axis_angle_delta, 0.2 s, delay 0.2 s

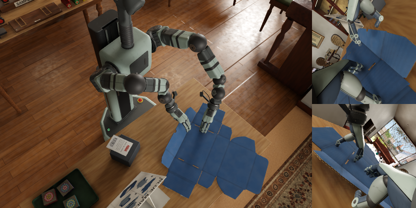R 477 -48 830, 14 0 -99, 99 2 14, 65, tips 13 12 90, 18 89 104, 3 89 105, -10 90 102. L 562 53 793, 1 -2 -100, -27 96 -2, 81, tips 13 6 103, 18 -89 104, 3 -90 105, -11 -90 102. Base. Camera 770 -635 2017, -34 42 -84, 76 65 1

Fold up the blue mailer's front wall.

right position: -0.1 -0.6 -0.1; rotation: 0.26 -0.29 0.92 1.1; thumb: 0.0 0.0 0.0; index: 0.0 0.0 0.0; middle: 0.0 0.0 0.0; ring: 0.0 0.0 0.0
left position: 0.0 0.1 0.4; rotation: 0.74 0.60 -0.32 0.5; thumb: -0.1 0.0 0.0; middle: 0.1 0.2 0.1
base: 0.0 0.0 0.0
